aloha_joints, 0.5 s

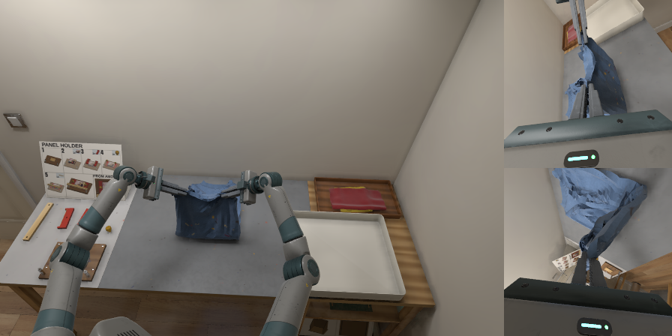R joints 69 24 -41 66 -95 76 -71, 825 -96 289, 28 71 -65, -92 -1 -40, 8. L joints 70 24 -45 67 -93 74 -70, 826 84 290, 28 -71 -64, -92 0 -40, 6. Torso joints 743. Base. Camera -84 -234 1349, 71 2 -70, 4 -100 2
[1.220, 0.418, -0.777, 1.167, -1.628, 1.286, -1.218, 0.05, 1.200, 0.411, -0.715, 1.160, -1.659, 1.335, -1.243, 0.06, 0.743, 0.000, 0.000, 0.000]

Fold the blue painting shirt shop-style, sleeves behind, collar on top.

[1.237, 0.378, -0.787, 1.049, -1.619, 1.291, -1.276, 0.00, 1.223, 0.370, -0.727, 1.033, -1.652, 1.338, -1.304, 0.06, 0.743, 0.000, 0.000, 0.000]
